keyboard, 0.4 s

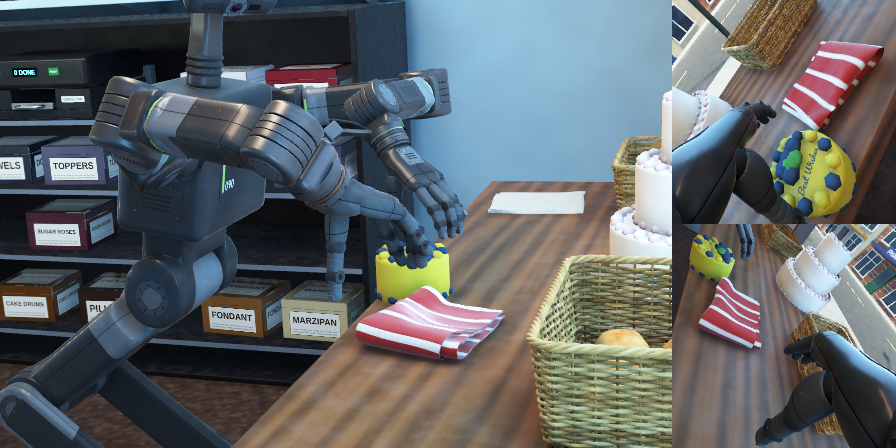R 21 348 1194, 10 99 9, 75 -14 64, 96, tips 15 -11 123, 21 104 125, 4 105 126, -13 105 122, -28 103 103. L 101 408 1637, 0 100 0, -62 0 78, 96, tips 15 31 112, 21 -124 112, 4 -125 113, -13 -125 110, -29 -119 90. Camera 1315, -1 23 97, 100 6 0

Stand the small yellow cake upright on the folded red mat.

L> a1 f15
